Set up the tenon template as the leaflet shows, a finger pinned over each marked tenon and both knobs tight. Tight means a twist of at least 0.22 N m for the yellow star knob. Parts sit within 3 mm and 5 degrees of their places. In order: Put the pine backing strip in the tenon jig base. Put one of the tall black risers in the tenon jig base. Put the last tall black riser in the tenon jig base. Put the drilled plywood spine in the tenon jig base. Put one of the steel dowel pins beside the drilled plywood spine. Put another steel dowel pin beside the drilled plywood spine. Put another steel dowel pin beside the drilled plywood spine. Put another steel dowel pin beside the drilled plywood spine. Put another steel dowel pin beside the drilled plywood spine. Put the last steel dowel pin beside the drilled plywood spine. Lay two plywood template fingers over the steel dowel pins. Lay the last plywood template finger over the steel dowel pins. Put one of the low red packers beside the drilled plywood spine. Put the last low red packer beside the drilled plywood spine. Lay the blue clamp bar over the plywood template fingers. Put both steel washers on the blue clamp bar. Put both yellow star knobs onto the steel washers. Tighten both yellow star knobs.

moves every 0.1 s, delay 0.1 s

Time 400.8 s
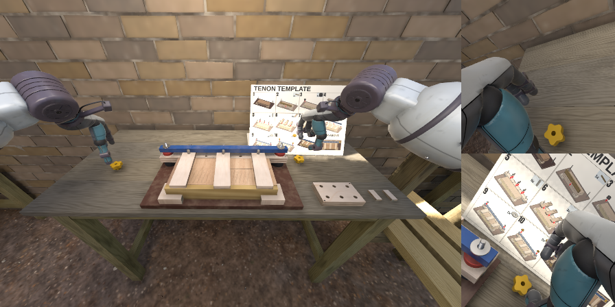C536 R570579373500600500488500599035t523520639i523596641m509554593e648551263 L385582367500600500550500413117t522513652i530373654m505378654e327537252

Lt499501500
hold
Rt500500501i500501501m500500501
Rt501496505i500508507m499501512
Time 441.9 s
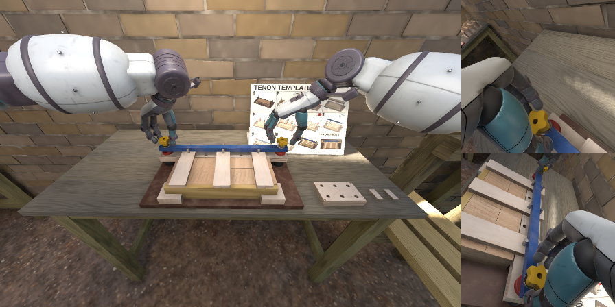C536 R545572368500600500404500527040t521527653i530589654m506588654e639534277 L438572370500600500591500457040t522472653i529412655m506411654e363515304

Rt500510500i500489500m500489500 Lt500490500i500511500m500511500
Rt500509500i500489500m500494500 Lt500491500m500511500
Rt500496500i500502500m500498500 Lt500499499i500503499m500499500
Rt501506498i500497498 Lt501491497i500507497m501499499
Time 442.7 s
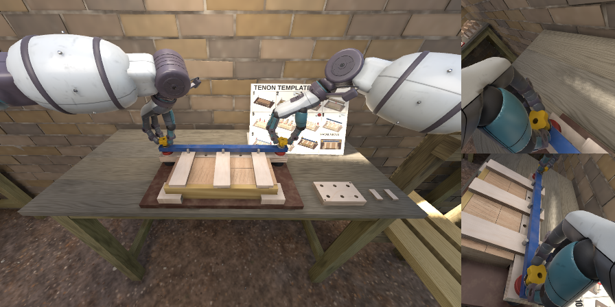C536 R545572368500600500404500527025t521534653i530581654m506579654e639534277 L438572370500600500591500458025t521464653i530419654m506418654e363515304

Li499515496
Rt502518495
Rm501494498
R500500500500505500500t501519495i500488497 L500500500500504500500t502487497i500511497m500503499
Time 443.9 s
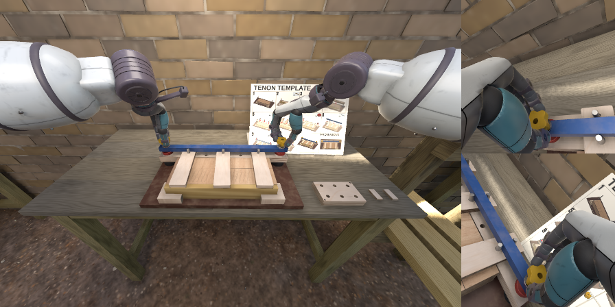C536 R545572368500600499457500590024t521535653i531580654m506579654e643527270 L438572370499600499528500404025t522465653i530420655m506419654e346523287

R499502501500540499500 L499502500500540498500
R499502501500540499500 L499502500500540499500
R499502502500540499500 L499502500500540499500
R499502502500540498500t503519494 L498502500500540498500
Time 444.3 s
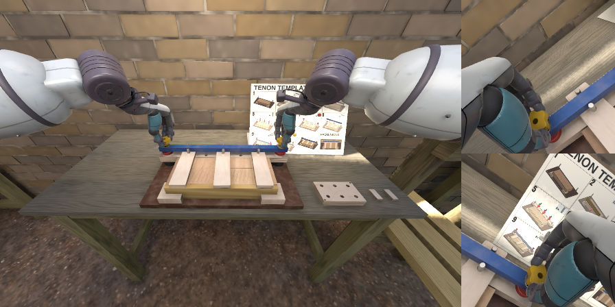C536 R545572369498600500513501599024t520535653i531580654m506579654e638524277 L438573370498600500472499404024t522465653i530420654m506420654e338528277

R499502502500540498500 L498503500499540498500
R500502502500540498500 L498502500499540499500
R500502502499540499500 L499502501499540499500
R500502502499540499500 L499503501499540499500
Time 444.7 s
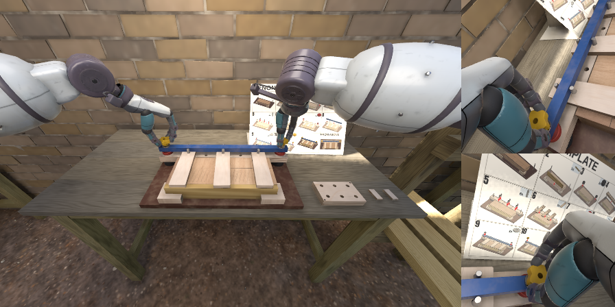C536 R545572369498600501564501576024t521535653i531580654m506579654e627523288 L438573370499600501424500435024t522464652i530419654m506419654e337531275

R500502502499539498500 L499503501499538499500
R500502501499533498500 L499502501499533499500
R500502501499525499500 L499502501499526500500
R500502501499514499500 L500502501499514500500
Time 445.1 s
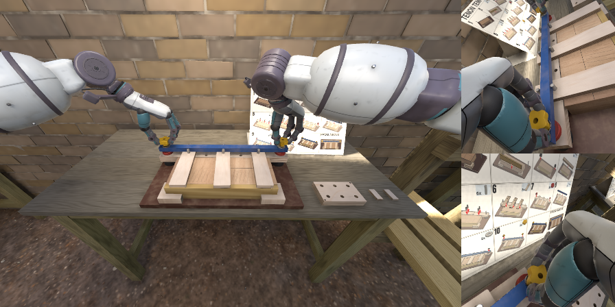C536 R545572369499600501592501539024t520535652i531580654m506579654e617524296 L438573370500600501403500477024t522464652i530419654m506420653e341533281

Rt504519495 L500502501499505500500
R500502501499501499500
hold
R500501501500500500500
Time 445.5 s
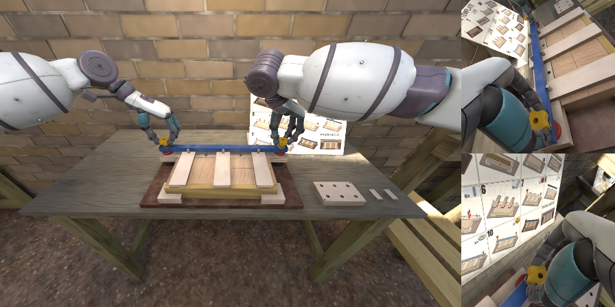C536 R545572369500600501594500534024t521535653i531580654m506579654e615522298 L438573370500600501402500481024t522464652i530420654m506420653e341533283

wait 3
Rt503516496i499491497m501495498 Lt502485496i499512497m500504499
Rt501506499i499497499m500498499 Lt501494499i500505499m500501500
Rt500499500i500501500m500501500 Lt500501500i500499500m500499500
hold
Rt500499500i500501500m500501500 Lt500501500i500499500m500499500
Ri500501500m500502500 Li500499500m500499500
Rt500498500i500503500m500503500 Lt500502500i500497500m500497500
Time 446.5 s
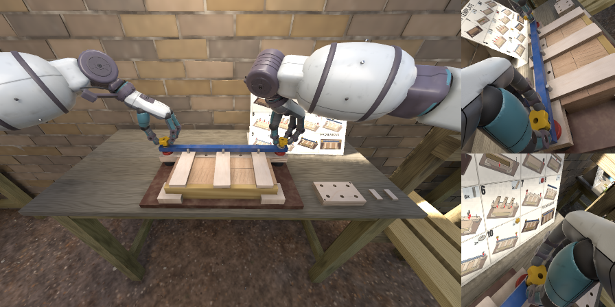C536 R545572369500600501594500534028t520532653i531582654m505580654e615522297 L438573370500600501402500481028t522466653i531417655m506418654e341533282

Rt501494500i500507500m500509500 Lt499507500i499492500m500492500
Rt501489500i499511500m501513500 Lt499512500i499488499m500487500
Rt501490500i499510500m501514500 Li499489500m500490501
Rt500495500m500507500 Li500495500m500495501
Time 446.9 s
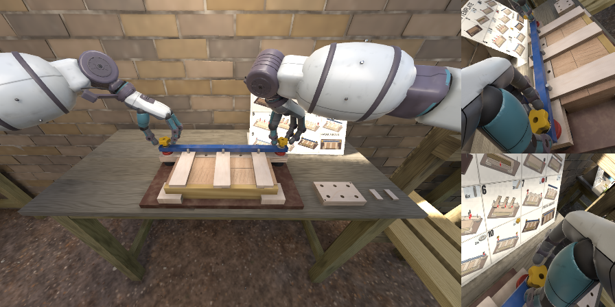C536 R545572369500600501594500535049t521523653i530592654m506593654e615522297 L438573370500600500402500481050t521476653i530406654m506407654e341533282

Rm500502500
R500500500500499500500m500499500 L500500500500499500500i500501500
R499499500499493500500e504493496 L500498500500493500500
R499499500499485500500e510489491 L500496500500485500500
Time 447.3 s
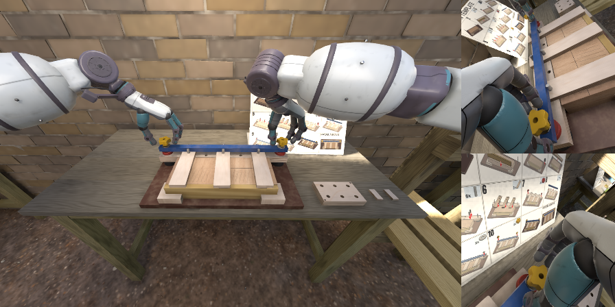C536 R545572369500600500592500538052t521522653i530594654m506595654e616521296 L438573370500600500403500477053t521479653i530405654m506406655e341533282

R499498499500474500500e519491484 L500496499500474500500
R500499498500465500500e528499478 L501498499500465500500
R501499499500461500500e532501473 L502499499500461500500e490495483
R501501499500460501500e534505471 L501501499501460500500e494495488
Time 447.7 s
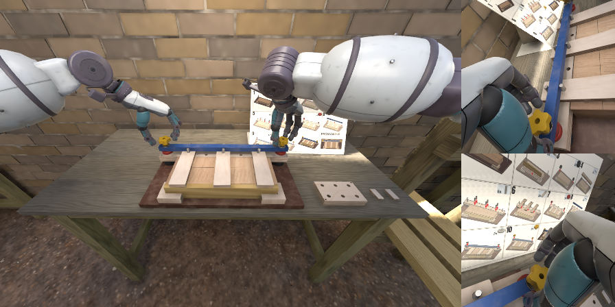C536 R545572369501600499567500574052t521522653i530594654m506595654e625519289 L438572370500600499422499437053t521479653i530405654m506406655e338531276

R500499500501459502500e533505469 L501499501501459500500
R501502498500458501500 L500501499501459500500
R501500499501458501500 L501499500501459500500
R501501499500458502500 L501501500501458501500
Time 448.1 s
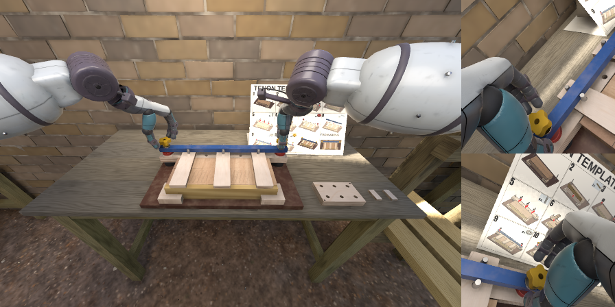C536 R545573369502600499514500599052t521522653i530594654m506595654e637523278 L438573370501600499470500405053t521479653i530405654m506406655e337530276

R501499499500457502500e522512475 L502501502500456501500
R501500500500457502500e517511480 L501500502500456501500e521495534
R501499500500458502500e511511487 L501500501500458502500e525495537
R501501500500460502500 L501502500500460502500e527494537
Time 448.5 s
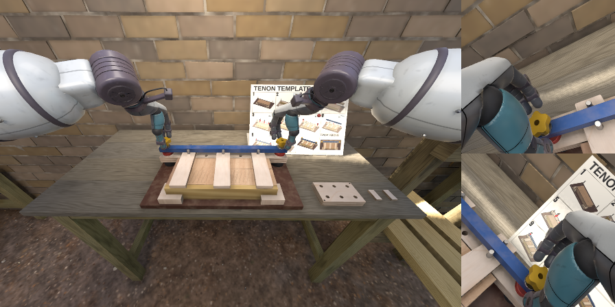C536 R545573368502600499455501589052t521522653i530594654m506595654e643528271 L438573370502600500531499405053t521479653i530405654m506406655e345529287

R501499501500461502500 L501500501500461502500e529491536
R502500500500460502500 L500500501499461502500e530491535
R501499500499461501500t500502500i500499500m500499500 L501499501499461502500t500498501i500502500m500502500e533479531
R500500500499465501500t500505500i500496500m500496500 L501501500499465502500t500496501i500505500m500505500e531471526
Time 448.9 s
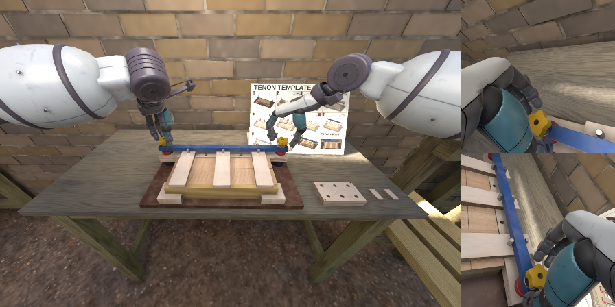C536 R545572368501600501414500552052t521522653i530594654m506595654e642533273 L438572370502600501576499435052t521479653i530406654m506406655e356523300

R500500501499472501500m500496500 L500500500499472502500t500495500m500505500e525471518
R500499501500484501500t500504500i500496500m500496500 L499500500499484501500t500495500i500505500m500505500e515483510
R499500500499494500500t500503500i500496500m500496500 L500499499499494501500t500495500i500505500m500505500
Rt500503500i500496500m500496500 Lm500505500
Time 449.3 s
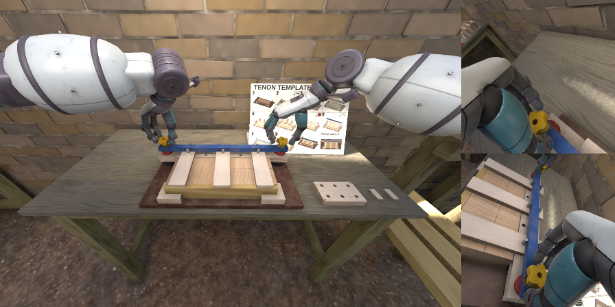C536 R545572368500600501404500527042t521527653i530589654m506590654e639536277 L438572370500600501591500458040t522473653i530412654m506413655e362516304

Rt500503500i500496500m500496500 Lt500496500i500505500m500505500
R501500500500500500500t500503500i500496500m500496500 Lt500495500i500505500m500505500
Rt500503500i500496500m500496500 Lt500495500i501500500m500505500
R500500500t500504500i500496500m500496500 Lt500495500i500499500m500505500
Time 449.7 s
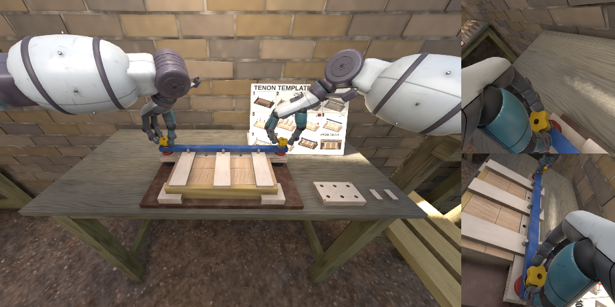C536 R545572368500600500404500527034t521530653i530584654m506584654e639536277 L438572370500600500591500458030t522468653i530416655m506418655e363516304

R500500500500504500500t500504500i500496500m500496500 L500500500500504500500t500495500i500498500m500506500
R500501500500512500500t500499500i500501500m500496500 L500501500500511500500t499500500m500507499
R500501500500522500500i500501500m500496500 L500501500500521500500m500507499
R500501500500531500500m500496500 L500501500500532499500m501508499
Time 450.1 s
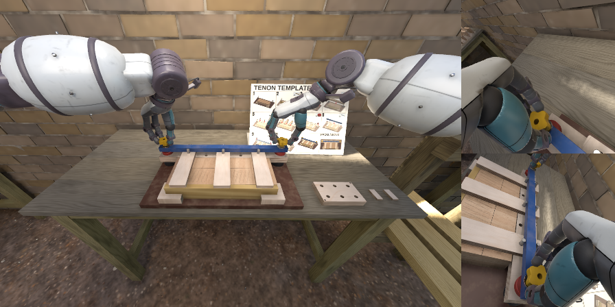C536 R545572368500600500409500542031t521531653i530584655m506580654e640535275 L438572370499600500583500444029t522467654i530414655m505421656e360517302

R499501500500537500500t501507499i500496499m500499500 L500501499500538499500m501508499
R499501500501540500500t501515497i500490498m500498499 L500501499500540499500m501509499
R499501500501540500500t502522494i500486496m500495497 L501501499500540499500m500509498
R499500500501540500500 L501501498500540499500t499497499i500501500m500505498
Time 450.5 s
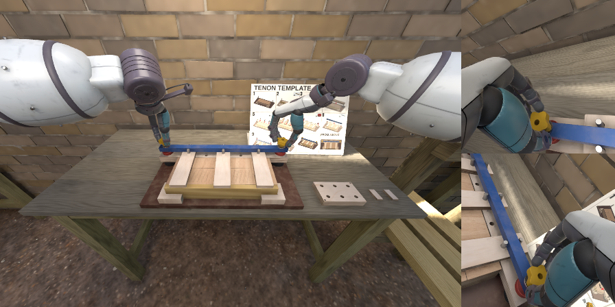C536 R545572368500600499445501583026t521533653i530581654m506579654e644530270 L438572370499600499541500409029t522468654i530414655m505423657e348522290

R499500501500540500500t502520495i499488497m500493498 L500501498500540499500t500489498i500506499m501507497
R499500501500540499500 L500501498500540498500t501481495i500511497m502510495
R499501501501540499500 L500501499500540498500t501477493i500513496m502512494
R499501501501540499500 L499501499500540498500i500510497m501513494
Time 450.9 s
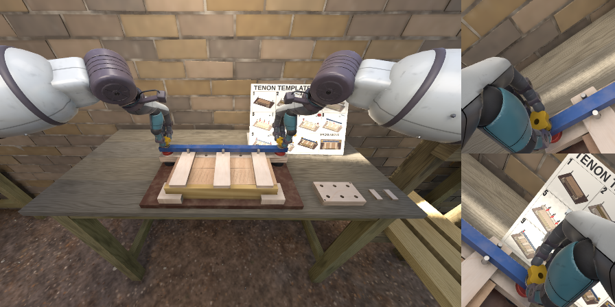C536 R545572368499600500499500600025t521534653i530580654m505578654e640527274 L438572370498600500486499401024t523465653i530419654m505422656e340527279

R499502501500540499500 L499501499500540498500m501514495
R500502501499540499500 L499501500500540498500i499510498
R500502501499540499500 L499501500499540498500
R500502501499540498500 L499502500499540499500
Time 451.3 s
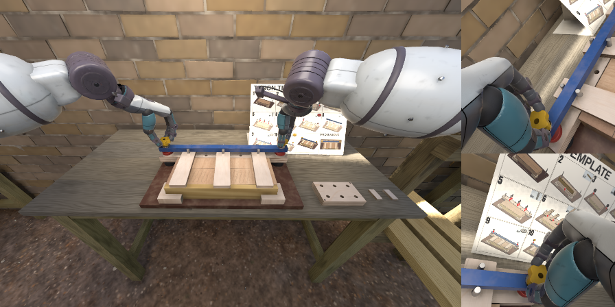C536 R545572369498600500553501585024t521535653i530580654m505578654e630525285 L438572370499600501434500425023t523464653i530418654m505423656e337531275

R500502501499540498500 L500502500499540499500
R500501501499539498500 L499502500499539499500
R499502501499534499500 L499502500498533499500
R499502501499526499500 L500501500499525500500
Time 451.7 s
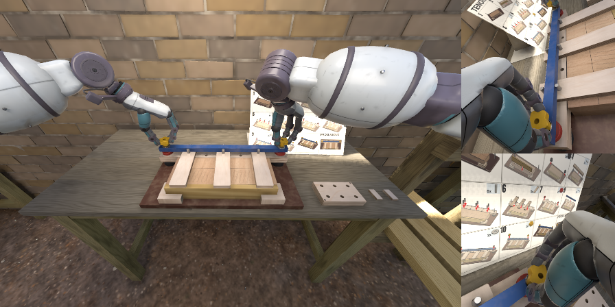C536 R545572369499600501589501546024t521535653i530580654m505578654e618526296 L438572370500600501405501469023t523464653i530419654m505423656e340533280

R500502500499514499500 L500501500499514500500
hold
Lt499482495i500507498m501512495
L500502500499500501500t499480494i500509497
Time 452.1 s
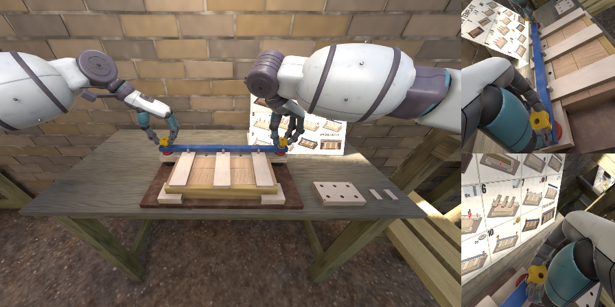C536 R545572369500600500594500535024t521535653i530580654m505579654e615523297 L438572370501600501402501481023t523465653i530419654m505423656e341533282

Rt501513497i499492498m501495498e498490501 Lt499485496i500507498m501509496
Rt500504499i500498499m500499499e498490500 Lt500496499i499502500m500503499
Rt500499500i500501500m500501500 Lt500501500i499500500m500499500
Li500499500
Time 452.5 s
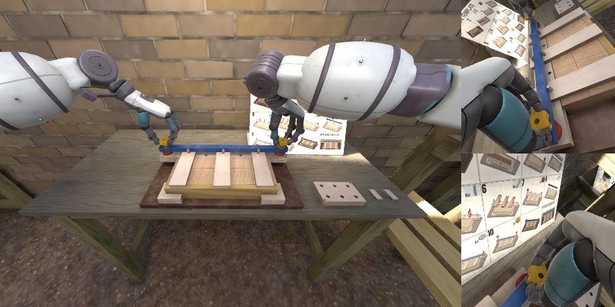C536 R545572369500600500594500535026t521534653i530581654m505579654e615521297 L438572370500600501402500481025t523466653i530418654m505422656e341533283

Rt500499500m500501500 Lt500501500i500499500m500499500
Rt500499500i500501500m500501500 Li500499500
Rt500497500i500503500m500504500 Lt500503500i500496500m501497500
Rt500492500i500508500m500511500 L500501500t499508500i500492500m501491499
Rt500490500i499513500m501513500 Lt499511500i499487500m501485499
Rt500492500m501512500 Lt499511500i499488500m501487498
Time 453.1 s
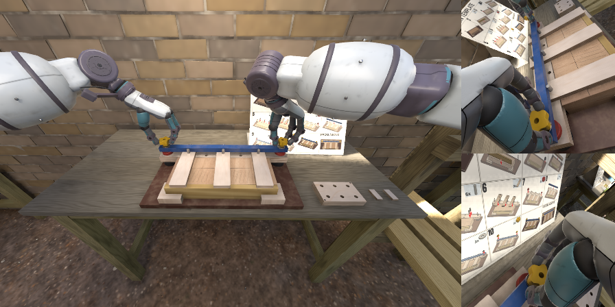C536 R545573369500600500594500535039t521528653i530587654m505587654e615521297 L438573370500600500402500481037t523472653i530412654m506416656e341533282

R500499500i500505500m501505500 Lt499506500i500494500m500490499
Lt499501500i501500500m500497499
R499500500500499500500e500494499 L500500500500498500500i500503500
R499499500500492500500e504489495 L500500500500492500500m500501500
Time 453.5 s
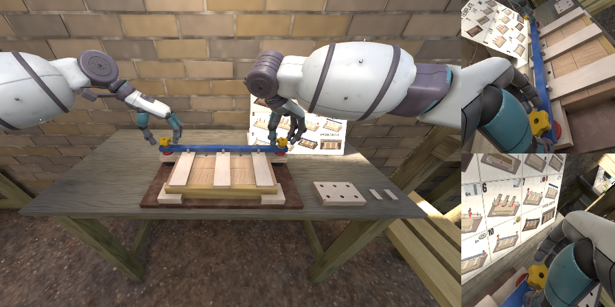C536 R545573369500600500594500535052t521522653i530595654m506595654e615520297 L438573370500600500402500481054t522479653i530404654m506405654e341533282

R499498500500483500500e511489490 L501499500500483500500
R500497500500472500500e521493483 L501498499500472500500e490495483
R501500499500464500500e529499477 L501499499500464500500e489495481
R501499499501460501500e533503472 L501498499501460500500e491495483
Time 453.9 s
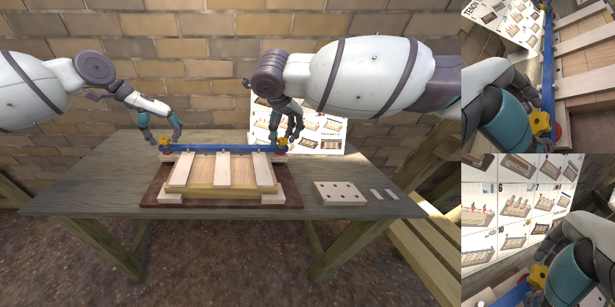C536 R545572369501600499580500561052t521522653i530595654m506595654e622517291 L438572370500600499412499453052t521478653i530406654m506405654e338532277

R501501499500459501500e534507471 L501500499501459500500e494497489
R500500499500459501500e533509470 L501500500501459500500e498496496
R500500499500459501500e532513470 L501500500501459500500
R501500499501458502500e529513470 L501500500501458500500
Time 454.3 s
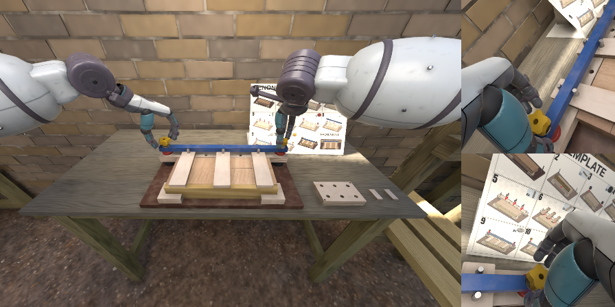C536 R544572369502600499533500594052t521522653i530595654m506595654e634520280 L438572370500600499452499412052t521478653i530406654m506405654e337530275

R502500499501458502500e526513472 L501499501501458501500e512496520
R501499499500458502500e521513477 L501499501501458501500
R501503499499458502500e516517483 L501502501500458501500
R501499501500459502500e510513489 L501498503500459501500
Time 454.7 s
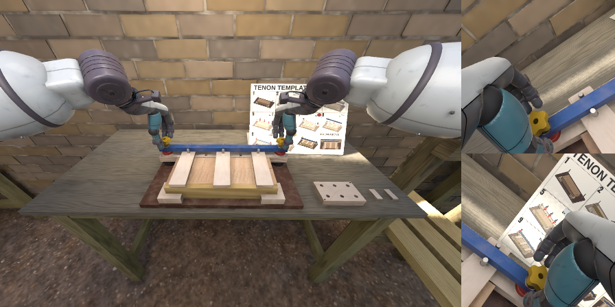C536 R544572368502600499474501597052t521522653i530595654m506595654e642524271 L438572369501600500510500401052t521478653i530406654m506405654e343527284

R501500500500461502500e506514494 L501500501499461502500
R501501500500461502500e500515502 L501500500499461502500e530494536
R501500501500461502500 L501500501500461502500e531494536
R501502501499462501500t501503500i500499500m500499500e497510506 L500503501499462502500t500499500i500501500m500502500e531485532
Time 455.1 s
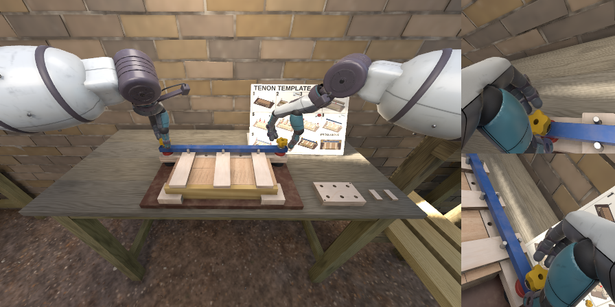C536 R545572368501600501426500567052t521522653i530595654m506595654e643531271 L439572370502600500562499422052t521478653i530406654m506405654e354526298

R500500501499466501500t501506500i500496500m500496500e489515516 L501500502499466502500t500496500i500504500m500504500e529471525
R500499500499472500500e488515516 L500498500499472502500i500504500m500504500e525470518
R500500499499484500500i500496500m500496500 L500498499499483502500t500496500i500504500m500504500e515481510
R500499500t500503500i500496500m500496500 Lt500496500i500504500m500504500
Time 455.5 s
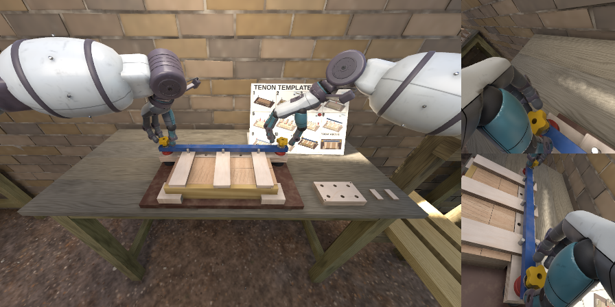C536 R545572368500600501404500529043t522527653i530591654m506591654e639535276 L439572370501600500590500456045t521475653i530409654m506409654e362515304

R500500499499499500500i500496500m500496500 Li500504500m500504500
Rt500503500i500496500m500496500 Lt500496500i500504500m500504500
R500501500i500496500m500496500 Lt500496500i500504500m500504500
Rt500503500i500496500m500496500 Lt500496500i500504500m500504500
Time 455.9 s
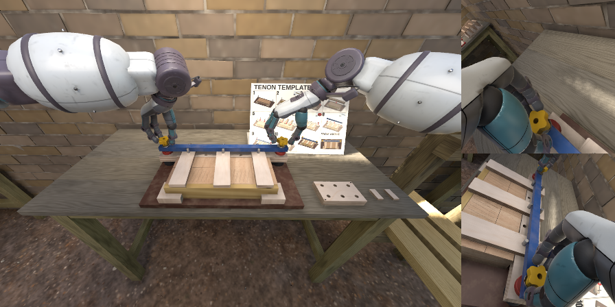C536 R545571368500600500404500527036t522530653i530586654m506586654e639535277 L439572370500600500591500458037t522471653i529414654m506414654e363515305

Rt499503500i500496500m500496500 Lt500496500i500504500m500499500
Rt499503500i500496500m500496500 Lt500496500i500499500m500499500
R500501500t500498500i500496500m500496500 Lt500496500
Rt500498500i500501500m500496500 Lt500496500
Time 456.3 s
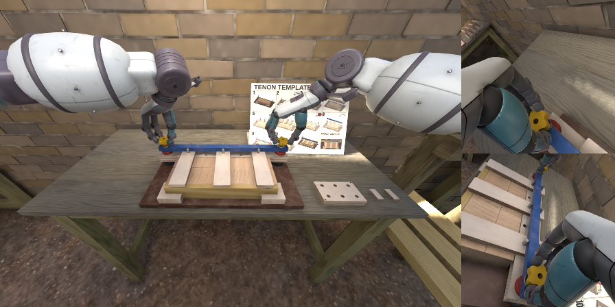C536 R545572368500600500404500527030t521531653i530582655m506581654e639535277 L439572370500600500591500458031t522466653i530415655m506414654e363515305

Rt500501500i500499500m500501500 Lt500499500
Rt501510498i500495498m500499499 Lt500494498i500505499m500503499
Rt501515497i499491498m500497499 Lt501486496i500510498m500506498
R500500500500505500500t501510498i499494498m500497499 L500500500500505500500t501480494i500514497m500508498
R500500500500513500500t501511498i499493498m500497499 L500500500500513499500i500512497
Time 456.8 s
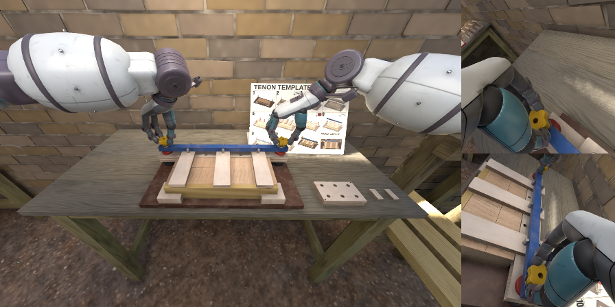C536 R545572368500600500404500529027t522533653i530581654m506580654e639535276 L439572370499600499590500456026t522463653i530417654m506415654e363515304

R500501500500523500500t501513497i500492498m500497499 L499500500500523499500i500512497
R500501501500532500500 L499501500500532499500t502481495
R499501501500538500500t501515497i500490498m500496499 L499501500501538500500
R499501501501540500500t501517496i499488497m500495498 L499501500501540499500t503481494
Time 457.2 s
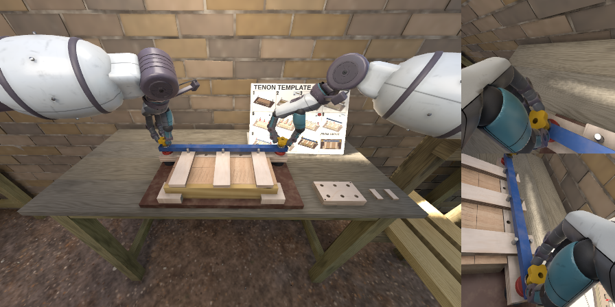C536 R545572368500600499425501566026t522534653i530580654m506579654e643531271 L439572370499600499564500423025t521463653i530418654m505417654e354518297

R499501500501540499500t501519495i499487496m500494498 L499502500500540499500
R499501501501539499500 L499502500500540499500
R499501501500539500500 L499501501500540499500
R499501501500540500500 L499501501500540498500
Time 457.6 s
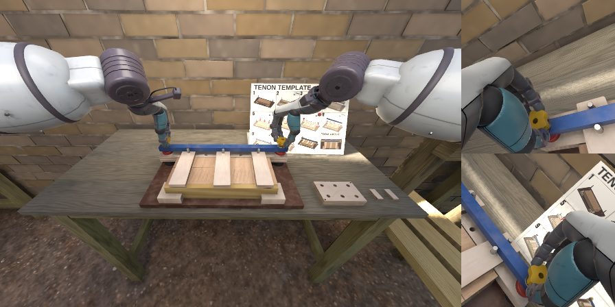C536 R545572368499600499472500596024t521535653i530580654m505579654e643526271 L439572370498600499512500401025t521463653i530418654m505417654e343524284

R499501502500540499500 L499502501500540498500
R499502502500540498500 L499502501500540498500
R499502501500540498500 L499501501500540498500
R500502501500540499500 L499501501500540498500
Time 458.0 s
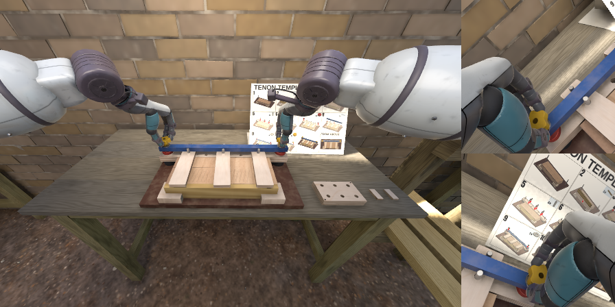C536 R545572369499600500528500596024t520535653i530579654m505579654e635524280 L438572369499600500457499410025t521463653i530418654m505417654e337529275

R500502502500540499500 L500502502500540499500
R500502502499540498500 L500502502499540499500
R500502502498540498500 L500502502499540499500
R500502501499538499500 L500502502499538499500
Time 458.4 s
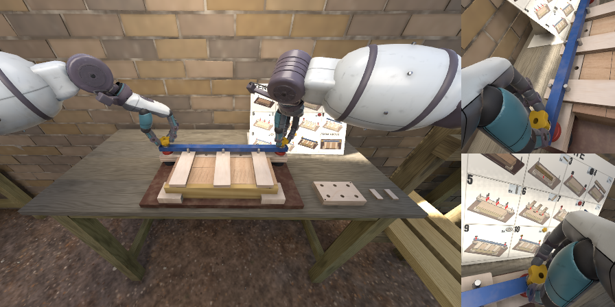C536 R545572369499600501576501565024t520534653i530579654m505579654e623523291 L438572369499600501415500448024t522463653i530418654m505418654e338531277

R500502501499532499500 L501501502499532499500
R500502501499524499500 L502501502499524499500
R500502501498513499500 L502501501499513500500
Rt505519495m501495498 L502501501499505500500
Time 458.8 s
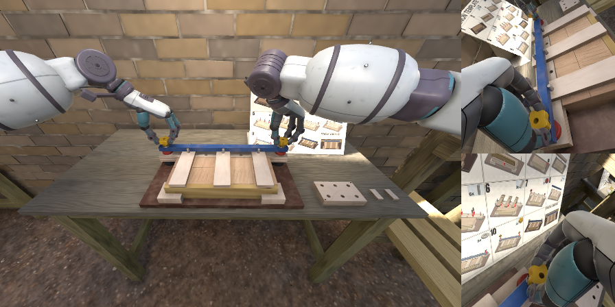C536 R545572369499600501594500535024t520535653i530579654m505579654e616523297 L438572370500600501402500480024t523463653i531418654m505418654e341533282

hold
R499502500499500499500
hold
hold
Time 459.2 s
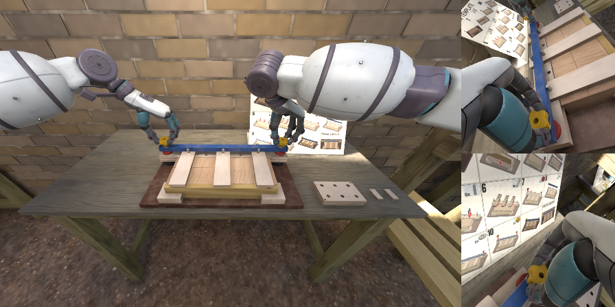C536 R545572369500600500594500534024t521535653i530580654m505579654e615522298 L437572370500600500402500481024t522463653i531419654m505418654e341533283

R500501501500500500500 L500501501
hold
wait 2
R500501501500500500500 L500501501
hold
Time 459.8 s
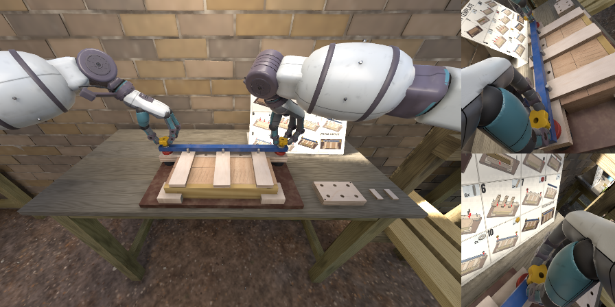C536 R545572369500600501594500534024t521535653i530579654m505579654e615522298 L437572370500600500402500481024t523463652i531418654m505418654e341533282

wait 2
Rt503516496i499490497 Lt501484496i499510497m501503499
Rt501507499i500496499m500498500 Lt500493499i499504499m500501500
Rt500499500i500501500m500501500 Lt500501500i500499500m499500500
Lm500499500
Ri500501500m500501500 L500501501t500501500
Rt501500500i500501500m500501500 Li500499500m501499500
Rt501498500i500502500m500503500 Lt500502500i500498500m500497500
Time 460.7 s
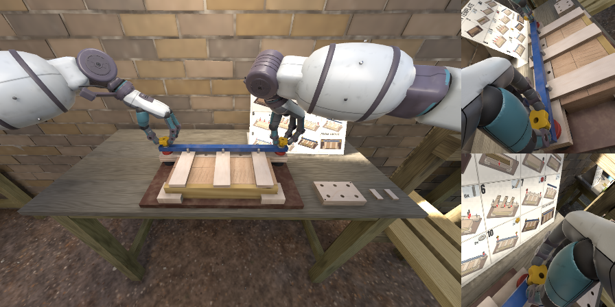C536 R545572369500600502594499534028t520533653i530581654m505580654e615522297 L437572370500600500402500481028t523465653i531416654m505416654e341533282

Rt501494500i500507500m501509500 Lt500508500i500493500m500493500
Rt501489500i500512500m501513500 Lt499514500i499488500m500488500
Rt501490500m501515500 Lm500491500
Rt500494500m500507500 Lt499506500i499496500m500496500
